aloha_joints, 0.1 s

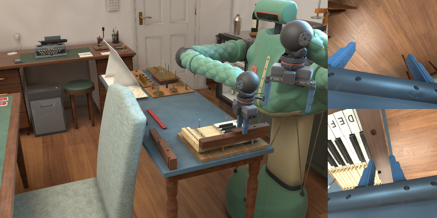R joints 97 -17 -88 81 -84 94 -81, 543 451 932, 0 -5 -100, 0 100 -5, 31. L joints 149 82 -122 91 98 -116 49, 597 752 1165, 0 0 -100, -64 77 0, 110. Torso joints 524. Camera 1269 1499 1557, -31 -86 -39, -94 35 -2
[2.601, 1.431, -2.125, 1.591, 1.703, -2.026, 0.848, 1.00, 1.686, -0.304, -1.531, 1.413, -1.467, 1.641, -1.419, 0.28, 0.524]

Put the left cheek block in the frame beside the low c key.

[2.601, 1.431, -2.125, 1.591, 1.703, -2.025, 0.848, 1.00, 1.678, -0.297, -1.531, 1.422, -1.474, 1.625, -1.417, 0.19, 0.524]
